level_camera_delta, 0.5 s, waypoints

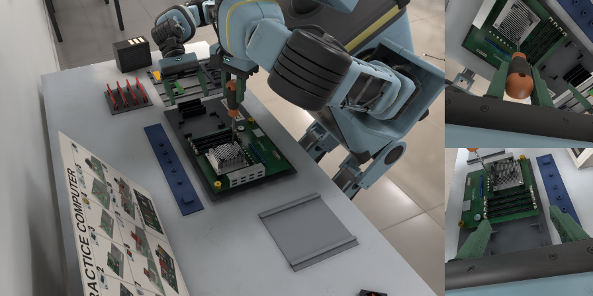R -106 601 904, 33 57 -75, -92 0 -40, 90. L 18 516 780, 0 100 1, -76 -1 65, 31. Base. Camera 732, -1 66 75, 100 2 0

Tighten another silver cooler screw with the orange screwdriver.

R500500500 L501502501500500500469 B499500500
